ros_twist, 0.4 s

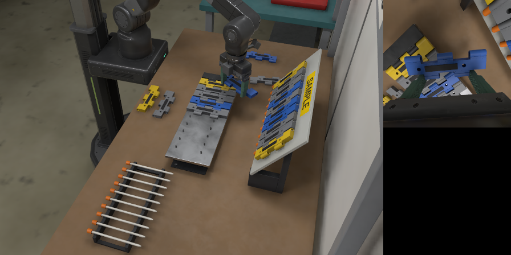R 560 -276 133, 0 0 -100, 83 -56 0, 88. Base. Camera 740 -1357 1009, -21 68 -70, 96 29 -1

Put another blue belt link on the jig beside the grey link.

twist: {linear: {x: -0.122, y: -0.234, z: -0.025}, angular: {x: 0.01, y: 0.00, z: 1.06}}
gripper: {position: 0.076}
cmd_vel: {linear: {x: 0.000, y: 0.000}, angular: {z: 0.000}}
